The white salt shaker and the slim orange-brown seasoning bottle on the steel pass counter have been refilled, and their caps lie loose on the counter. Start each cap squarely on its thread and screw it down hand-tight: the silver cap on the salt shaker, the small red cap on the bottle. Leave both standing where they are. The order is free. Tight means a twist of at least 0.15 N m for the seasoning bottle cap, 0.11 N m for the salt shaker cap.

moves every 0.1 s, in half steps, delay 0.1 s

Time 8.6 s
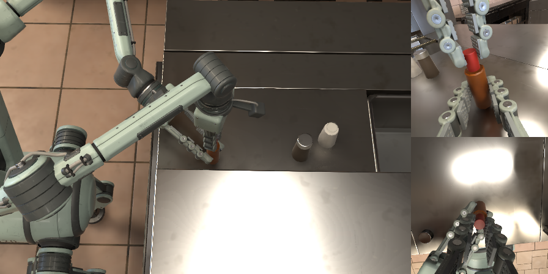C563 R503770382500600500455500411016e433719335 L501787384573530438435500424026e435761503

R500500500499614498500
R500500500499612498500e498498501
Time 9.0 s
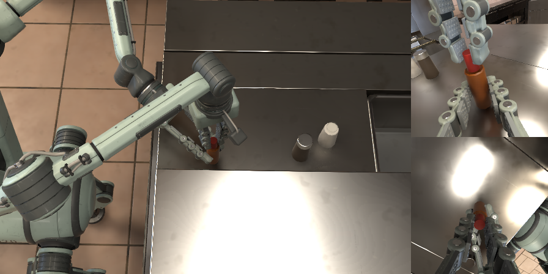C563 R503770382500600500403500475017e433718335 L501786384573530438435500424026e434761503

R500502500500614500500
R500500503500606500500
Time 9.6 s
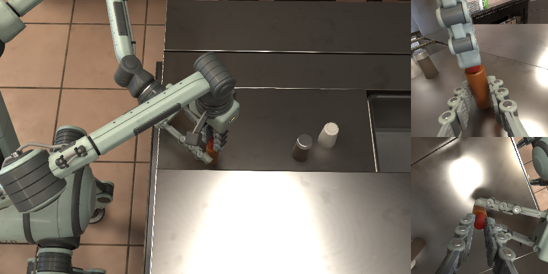C563 R503770382500600500424500565017e431716338 L501787384573530438435500424026e434761503

hold
hold
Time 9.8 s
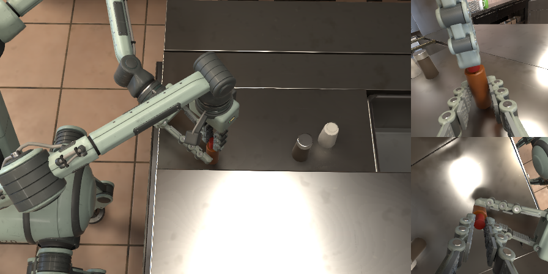C563 R503770382500600500425500566016e431716338 L501787384573530438435500424026e434761503

R500500500500502500521
hold
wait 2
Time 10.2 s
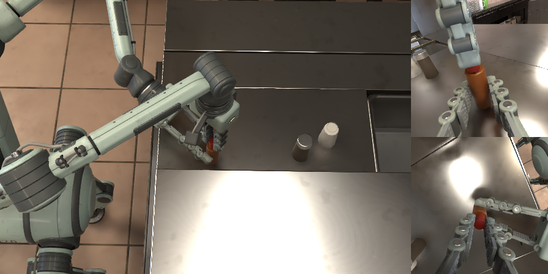C563 R503770382500600500425500566018e431716338 L501787384573530438435500424026e434761503

R500500500500500500500
hold
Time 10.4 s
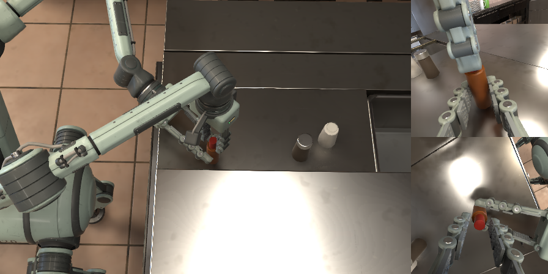C563 R503770382500600500425500566037e431716338 L501787384573530439436500424026e434761503

R500496500
R500474500
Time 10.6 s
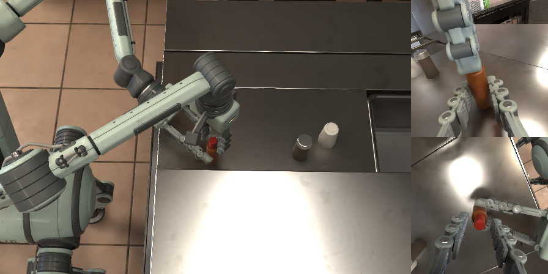C563 R503770382500600500425500566037e431716338 L501787384573530439436500424026e434761503

R500452503500494500517
R495454512500466500500
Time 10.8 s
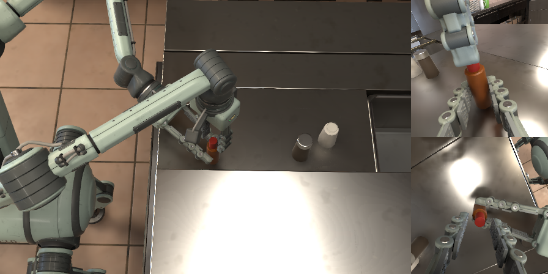C563 R503767382500600500425500566037e431716338 L501787384573530439436500424026e434761503

R491472520500438500500 L504500499
R489488525500422500500 L527500498
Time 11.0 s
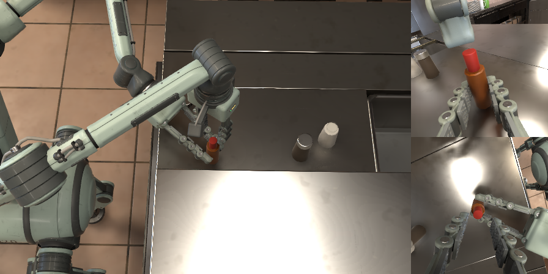C563 R502762384500600500414500552037e431716340 L501787384573530439436500424026e434761503

R489498527500418500500 L556498498e511494485
R489502527500416500500 L580498496e518490475
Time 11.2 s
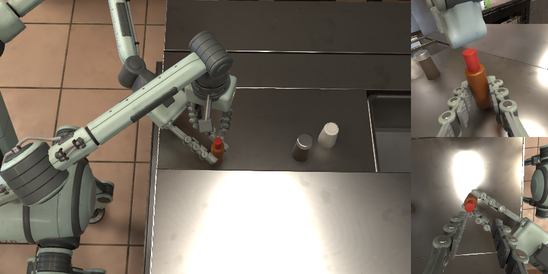C563 R501761387500600500403500523046e432717341 L506787383573530438435500424026e435761502

R489500527500416500500 L590500496e521492469
R490500526500418500500 L568510498e518500475
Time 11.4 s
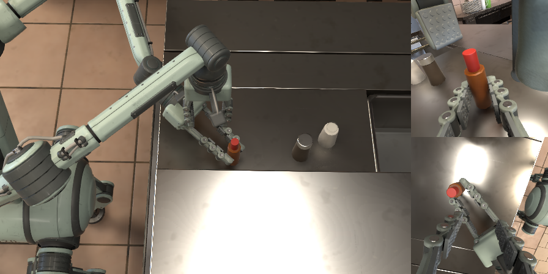C563 R500761390500600500400500491054e432717341 L515786383573530438435500424026e437760500

R490502526500418500500 L538518499500500500526
R488500526500416500500 L516514500
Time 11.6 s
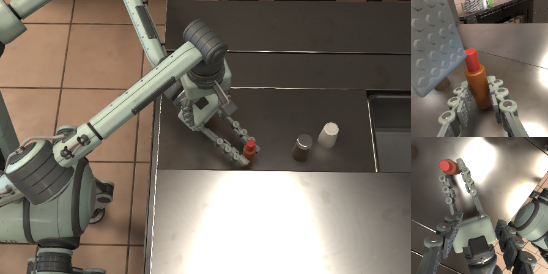C563 R499761393500600500408500461054e433718342 L522788383573530438435500424026e439759497

R488500526500416500500
R489500527500418500500
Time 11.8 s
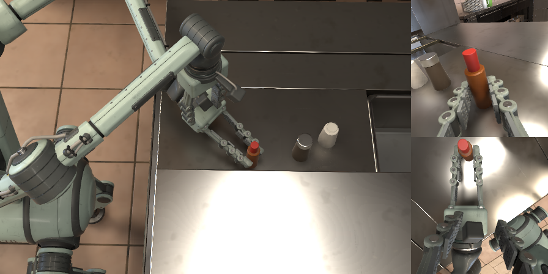C563 R498761396500600500425500433054e434719343 L523789383573530438435500424026e440760496

R489502527500418500500
R489502527500418500500
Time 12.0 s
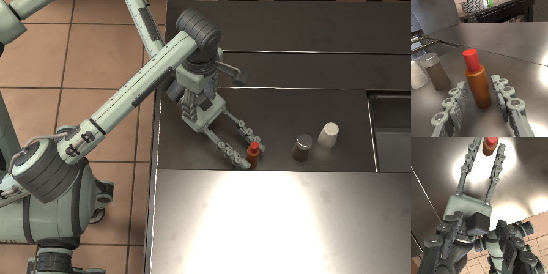C563 R496761399500600500450500413054e435720344 L523789383573530438435500424045e440760496

R489500527500416500500
R490500526501416502500
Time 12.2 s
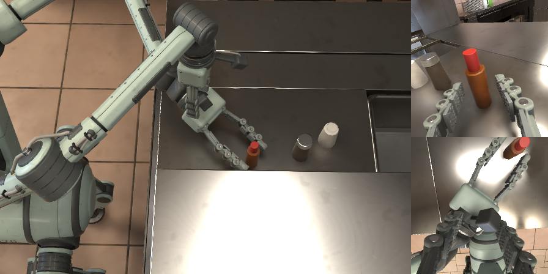C563 R495761402500600499480500402055e436722345 L523789383573530438435500424052e440760496

R492500525501434502500
R496502517502466499500 L496502493
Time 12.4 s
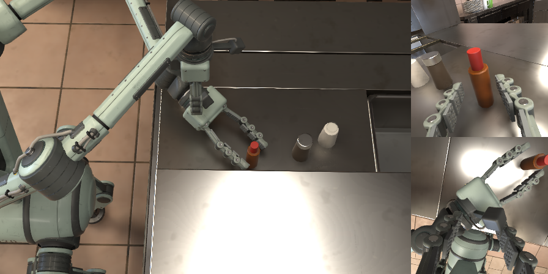C563 R494761404500600499510499400056e436723345 L523789384572529437435498424052e440761497

hold
hold
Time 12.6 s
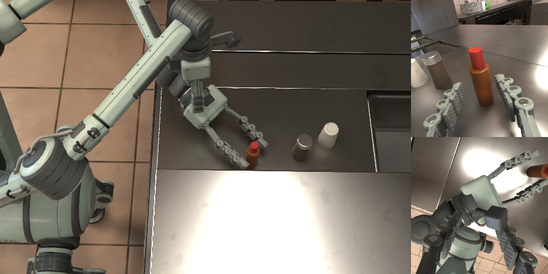C563 R493761404500600499518499402056e437723346 L523789384571528436433497425052e439761498

hold
R492490491
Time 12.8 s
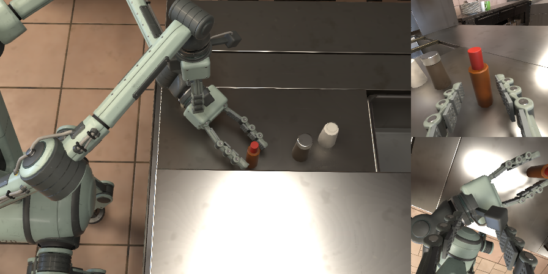C563 R494761404500600499518499402056e437723345 L523789384571528435433497426052e439762498

R485476476e485480476
R488446476e482476497
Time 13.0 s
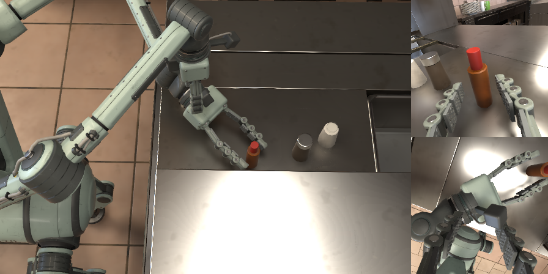C563 R493761404500600500518500402055e436723344 L523789384571528435433497426052e439761497

R493424488
R497422503
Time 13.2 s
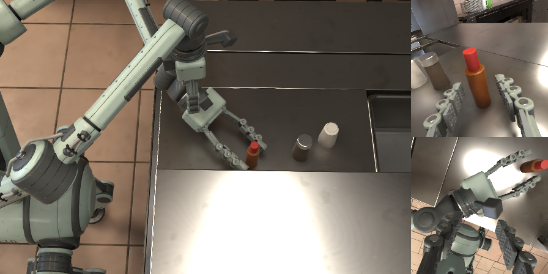C563 R491753401500600500519500402054e434720343 L523789383572530438435499424052e440761496

R500432510
R501460507
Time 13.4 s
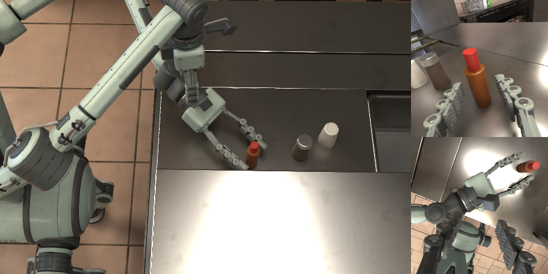C563 R491746401500600500518500402054e433719348 L523789383573530438435500424052e440761496

R500488503
hold
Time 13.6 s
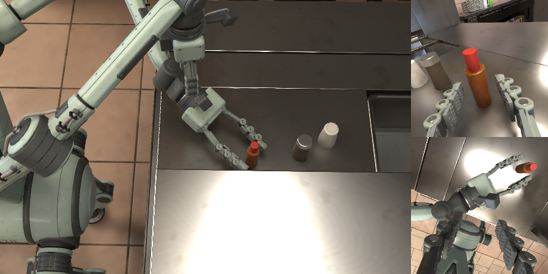C563 R491741402500600500519500402054e432719354 L523789383573530438435500424052e440761496

hold
L483490517
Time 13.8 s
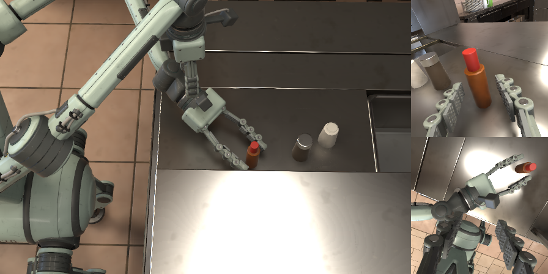C563 R491741402500600500518500402054e432719354 L523789383573530438435500424052e440761496

L463480533
L447470546
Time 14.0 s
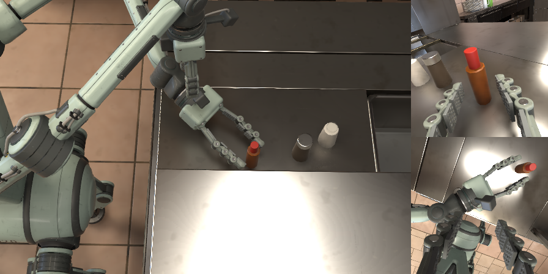C563 R491741402500600500518500402054e432719354 L520788385573530438435500424052e439760498

R500502500500496500500 L451470551500502500503e448476553
R499512506500472500500 L504482546500508500500e463468531
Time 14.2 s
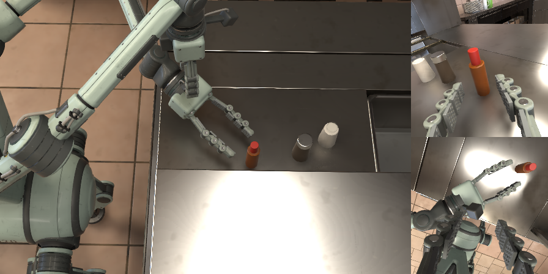C563 R491741402500600500518500402054e432719354 L516785389573530438435500424052e434759503

R498522510500446500500 L565498535500514500500e489452493
R502530512500430500500 L594506529501518502500e505422459
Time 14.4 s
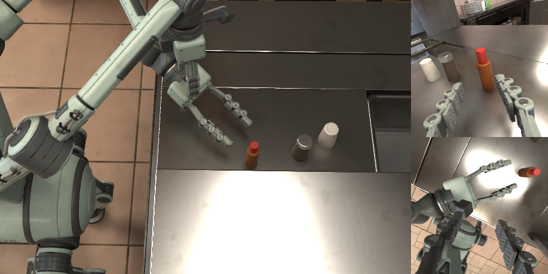C563 R491743403500600500533500406054e432719353 L517783395570530435432500426052e430756507

R499534514500420500500 L597506526500518500500e514398426
R497534515500416500500 L600498529499514498500e525404401
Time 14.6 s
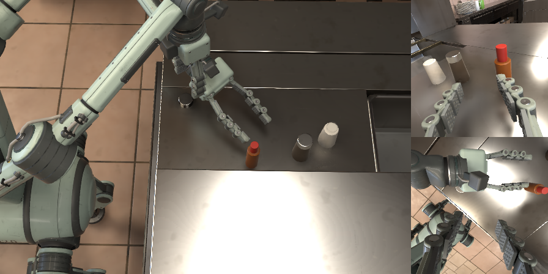C563 R491747404500600500558500419054e433720352 L527784398565530430427500432055e430748503

R497536515500414500500 L601498531500514500500e537452404
R497538515500412500500 L600502529500516500500e550508422
